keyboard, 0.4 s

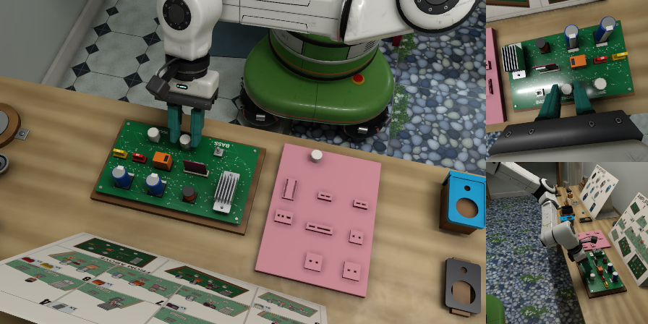R -105 663 401, -10 89 -44, -97 0 24, 28. Camera 1499, -1 89 46, 100 1 0

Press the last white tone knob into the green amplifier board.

> d1 r20 z4
